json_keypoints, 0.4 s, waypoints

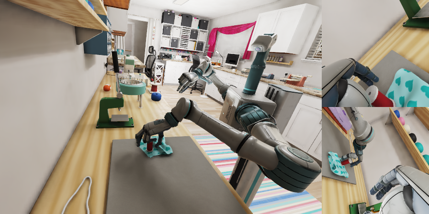R 417 26 219, 54 17 -82, 26 90 35, 30, tips 15 25 122, 24 70 123, 6 70 123, -8 31 79, -18 32 70. L 510 350 52, 14 9 -99, -93 -34 -16, 63, tips 15 -9 122, 24 -86 123, 6 -87 123, -9 -31 78, -18 -32 70. Camera 402 848 431, 13 -92 -37, -98 -19 11
{"right": {"points": [352.0, 6.2, 318.2, 410.6, 3.7, 210.5, 423.5, 49.1, 228.3], "thumb": [15.2, 24.9, 121.6], "index": [23.6, 70.2, 123.1], "middle": [6.3, 70.4, 123.3], "ring": [-8.4, 31.1, 78.7], "little": [-18.1, 32.3, 70.4]}, "left": {"points": [493.5, 339.9, 169.9, 471.8, 336.3, 44.8, 548.7, 364.4, 58.2], "thumb": [15.1, -8.6, 122.0], "index": [23.6, -86.2, 123.0], "middle": [6.4, -87.0, 123.1], "ring": [-8.5, -30.7, 77.9], "little": [-17.9, -31.6, 69.5]}}

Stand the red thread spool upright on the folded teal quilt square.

{"right": {"points": [352.0, 6.2, 318.2, 410.7, 3.8, 210.6, 423.5, 49.0, 228.3], "thumb": [15.4, 25.9, 121.7], "index": [23.3, 70.1, 123.1], "middle": [6.4, 70.6, 123.3], "ring": [-8.4, 30.9, 78.3], "little": [-17.7, 32.7, 71.1]}, "left": {"points": [489.4, 337.7, 171.7, 467.8, 334.2, 46.7, 544.6, 362.2, 60.1], "thumb": [15.3, -8.8, 122.0], "middle": [6.4, -86.9, 123.1], "ring": [-8.7, -30.9, 78.0], "little": [-17.4, -32.0, 70.3]}}
